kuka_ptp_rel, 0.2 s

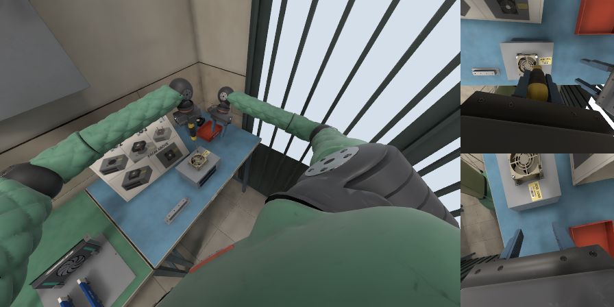R joints 27 56 -28 104 85 -94 -76, 684 -402 163, -12 41 -91, 96 28 0, 60. L joints 73 4 -80 92 73 -98 88, 678 -253 261, -1 -1 -100, 5 -100 1, 29. Torso joints 874. Base. Head -38 50. Camera 126 -55 768, 50 -39 -77, -62 -79 0

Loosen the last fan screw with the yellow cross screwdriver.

L: PTP_REL {A1 1.35, A2 -0.01, A3 -1.41, A4 -0.40, A5 1.50, A6 1.21, A7 -22.22}
L: GRIP(0.0)
